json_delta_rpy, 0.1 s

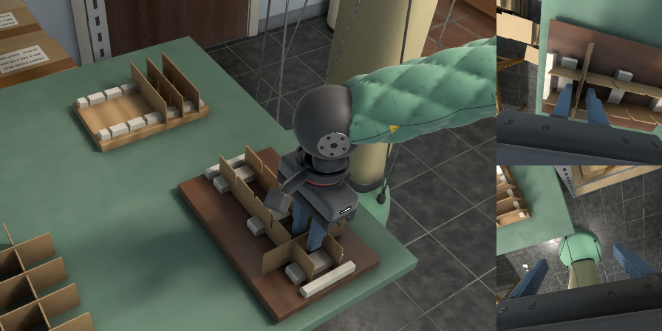R 420 -81 239, 0 0 -100, 0 -100 0, 110. L 527 590 68, 0 0 -100, 6 -100 0, 24. Camera 887 974 696, -39 -60 -70, -87 50 6

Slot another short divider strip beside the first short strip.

{"left": {"position": {"x": -0.4, "y": -0.1, "z": 7.1}}}
